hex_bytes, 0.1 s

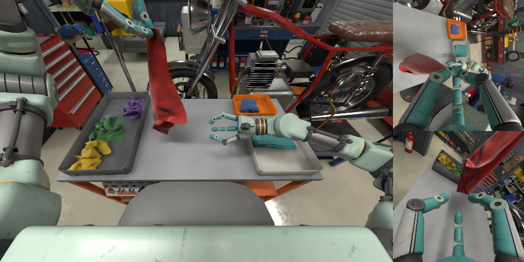R 68 403 322, -95 28 16, 13 -13 98, 44, tips 0 -30 147, 26 15 146, -26 15 146. L -113 92 373, 68 67 29, 56 -73 38, 0, tips 0 3 146, 7 0 148, -5 -7 147. Base. Head 0 52. Camera 1492, 0 79 61, 100 0 0

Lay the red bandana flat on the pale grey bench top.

7FB7DB82C7F183282AB058008008008008008008008008007E97FB7FA80C782895CC3800800800800800800800800800800800800800800
